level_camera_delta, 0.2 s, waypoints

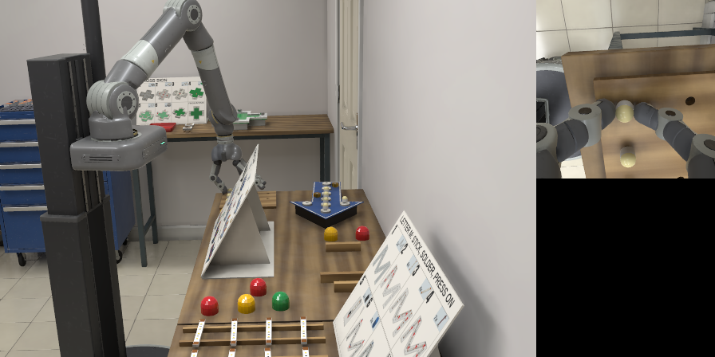R -163 668 2188, 5 100 0, 99 -5 -11, 16, tips 0 -22 175, 30 120 161, 0 18 176, -30 124 158. Base. Camera 700, -1 28 96, 100 3 0

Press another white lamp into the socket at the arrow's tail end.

R501501500500500499484t500515496i500493505m500481493r500493506 B500500500
